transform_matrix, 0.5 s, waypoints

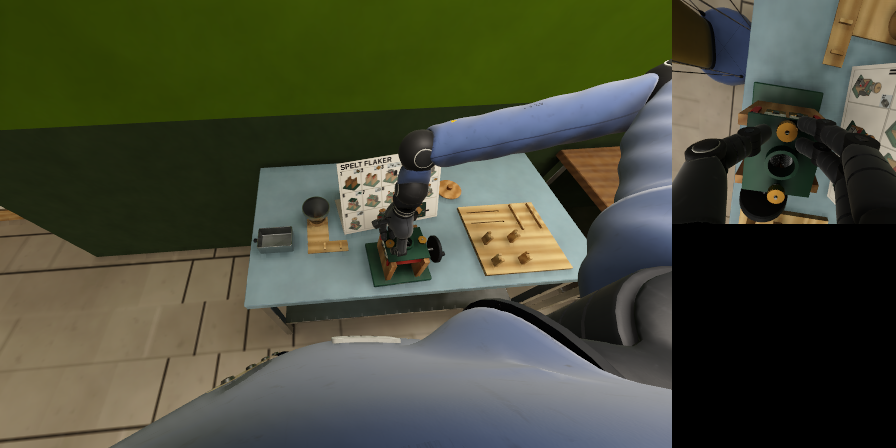R 474 -278 173, -1 0 -100, 100 2 -1, 31, tips 0 -28 177, 15 26 178, -15 26 178. Base. Camera 125 -22 895, 53 -11 -84, -20 -98 0
matrix: -0.016 1.000 -0.006 0.474 1.000 0.016 0.002 -0.278 0.002 -0.006 -1.000 0.173; gripper: 0.031; thumb: 0.000 -0.028 0.177; index: 0.015 0.026 0.178; middle: -0.015 0.026 0.178
base: 0.000 0.000 0.000

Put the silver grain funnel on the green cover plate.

matrix: -0.104 0.995 0.002 0.480 0.995 0.104 0.004 -0.252 0.004 0.002 -1.000 0.211; gripper: 0.051; thumb: 0.000 -0.041 0.177; index: 0.015 0.039 0.178; middle: -0.015 0.039 0.178
